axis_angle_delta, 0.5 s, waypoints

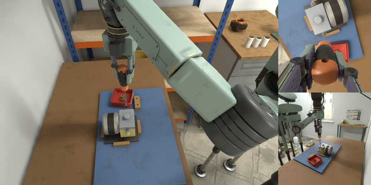R 658 -196 256, 0 0 -100, 87 -49 0, 31. Camera 710 239 632, -16 -67 -73, -97 23 0

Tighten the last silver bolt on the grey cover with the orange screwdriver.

position: -0.1 0.0 -0.9; rotation: 0.00 -0.07 -1.00 2.5; gripper: 2.0
